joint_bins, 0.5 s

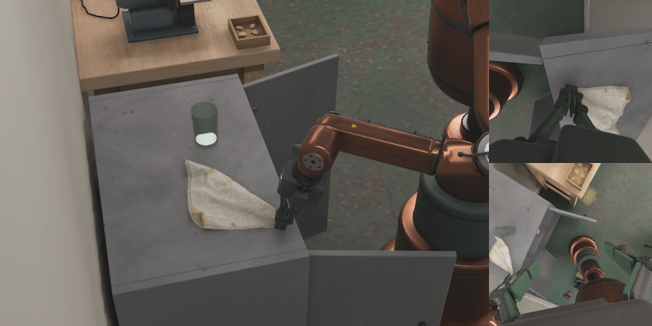R joints 102 25 -66 70 -80 101 -112, 502 94 1326, 0 0 -100, 0 -100 0, 138. L joints -32 47 25 111 56 -73 104, 273 669 929, 31 2 -95, 87 39 29, 0. Torso joints 580. Camera -309 1710 2177, 41 -62 -67, -85 -53 -3

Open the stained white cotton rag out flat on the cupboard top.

128 128 128 128 128 128 128 255 128 127 127 127 127 130 127 67 128
